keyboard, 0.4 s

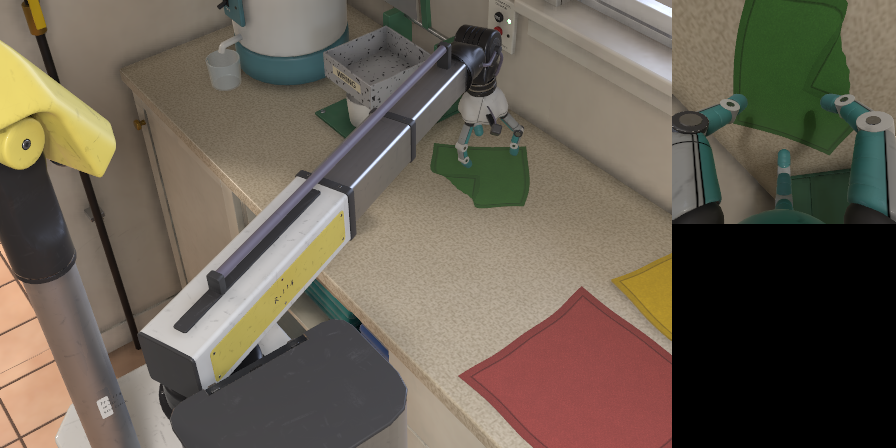R 233 1161 1479, 12 99 5, -93 10 35, 92, tips 0 -54 147, 47 27 147, -47 27 147. Camera 2114, -4 67 74, 100 6 0

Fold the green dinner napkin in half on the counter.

> d15 f1 s2 k2 e5 j6
